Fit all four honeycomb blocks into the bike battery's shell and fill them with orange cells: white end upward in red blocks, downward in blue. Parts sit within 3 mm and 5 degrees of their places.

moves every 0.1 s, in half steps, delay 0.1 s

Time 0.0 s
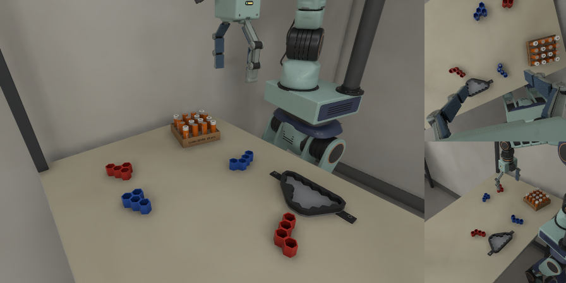C530 R513536403500600500454500589138e569440466

hold
R494504500
R481510500500502500460
R459524502500508500460
R435538502500518500460
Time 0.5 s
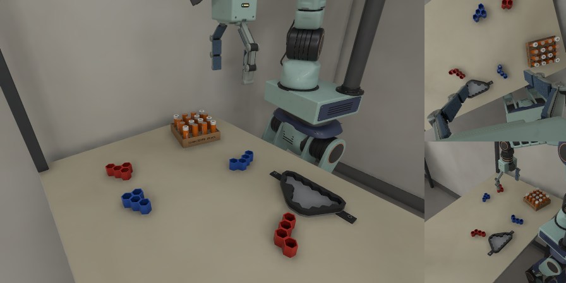C530 R510537403500600500455500589134e568441464

R416548502499532502460
R403556503499546502460
R397560503499556502473
R397560503499556502500
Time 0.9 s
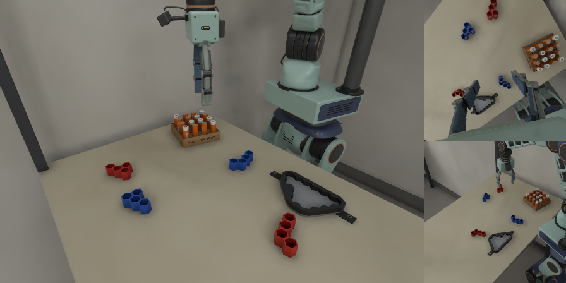C530 R491548403501600500482500598080e558445453

R396560505499556502500
R395560502499558502500
R395558502499558502500
R397560503499556502500
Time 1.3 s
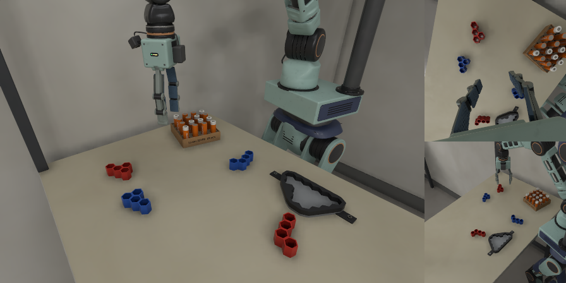C530 R468562404501600501525499597075e543456441

R399560504499556504500
R397564503499558504500
R404568501499554504500
R415570501499546504500
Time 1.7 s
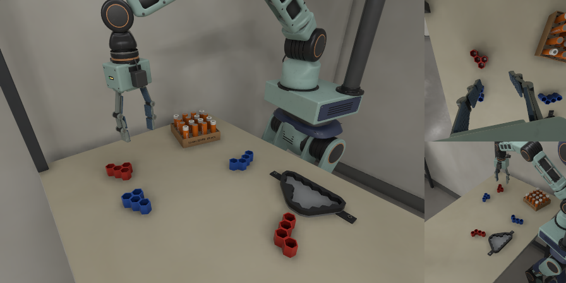C530 R446576404501600501563499577075e525474433

R435566502499534504500
R455562501499520502500
R477548498
R492532497
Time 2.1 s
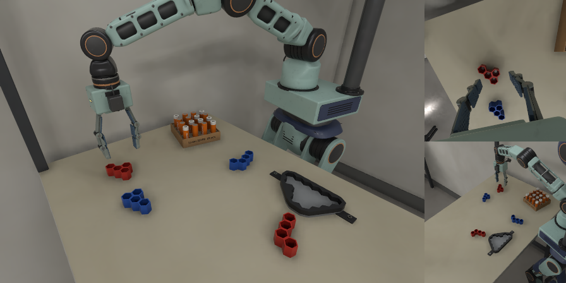C530 R434590405501600501578498562075e513492431

R498514499499500504500
hold
R500500500
hold
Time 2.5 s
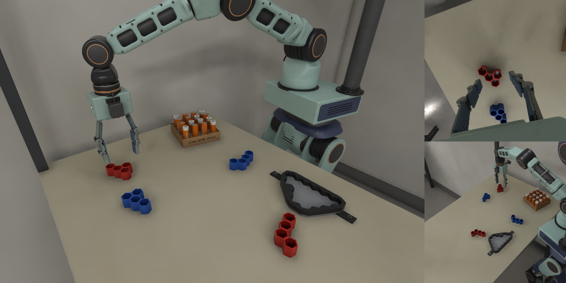C530 R433593405500600500578500562075e512494431

hold
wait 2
R498512493
R498524487
R500536487
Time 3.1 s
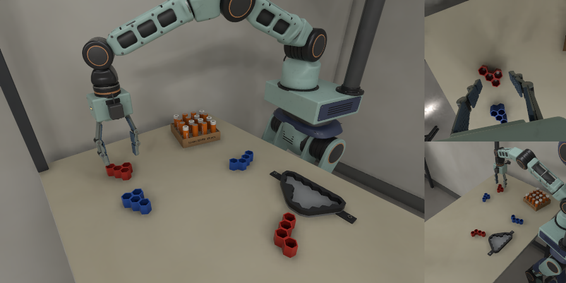C530 R433595404500600500578500562075e512494430

R501538492500498500500
R499532496
R498520499
R500510500
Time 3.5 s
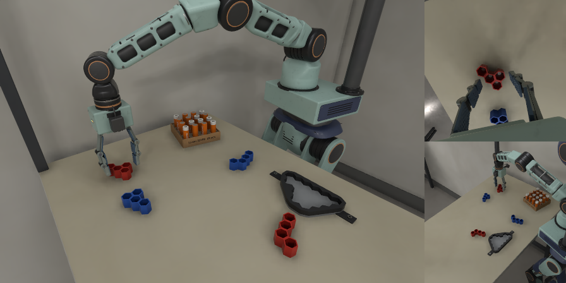C530 R433602402500600501578500563075e510500429

hold
hold
R500500500498500499468
hold
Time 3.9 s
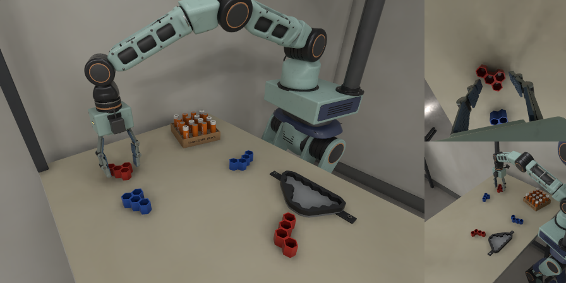C530 R433603402500600500578500563075e510500429

R500500500500500500500
hold
R500500500
hold
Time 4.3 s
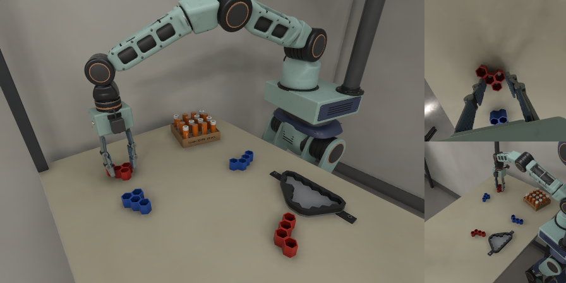C530 R433603402500600500578500563052e510500429

hold
hold
R500486500
R502470501
R514454497500498500500
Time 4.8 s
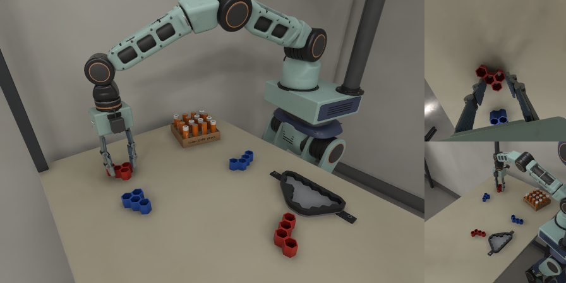C530 R433602402500600500578500563052e510499429

R532446493500492500500
R565450485500478500500
R595464479503464499500e569420485
R606478479503450499500e571426487
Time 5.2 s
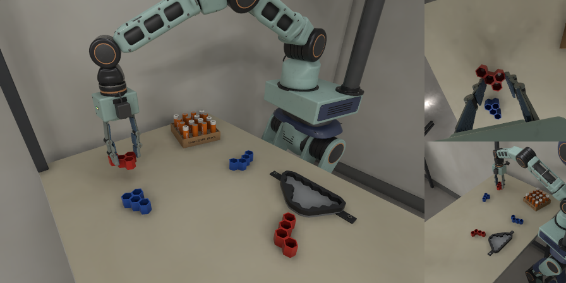C530 R441591400499600499572501569052e517487429

R608488478503440499500
R607494479501436498500
R606496479501436498500
R604496478501436498500
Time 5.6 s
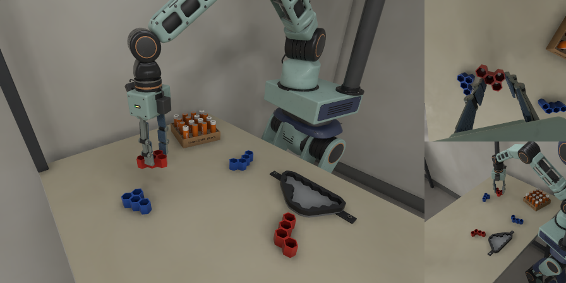C530 R464588396499600500537501593052e532471428

R604496476501436498500
R604496476501436498500
R604496478503436499500
R606496477503436499500
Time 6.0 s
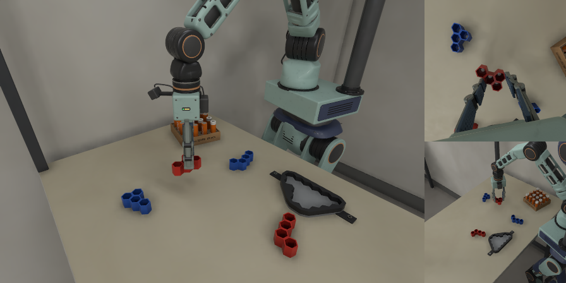C530 R487587391499600499488501599052e543461432

R606496477501436498500
R606496479501436498500
R606496479501436498500
R606496477501434498500
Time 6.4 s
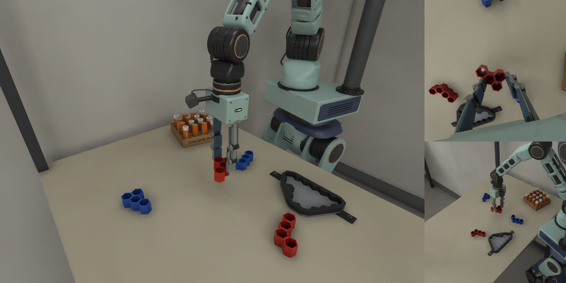C530 R511586386499600500442500581052e552455435

R604496476501436498500
R604496476501436498500
R606496477501436498500
R606498479501436498500
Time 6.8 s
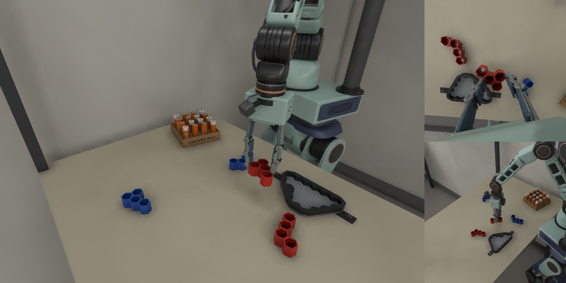C530 R534585381499600500410500543052e560452437

R606500479500438500500
R606508479500446500500
R602518477501456498500
R579532482501472498500
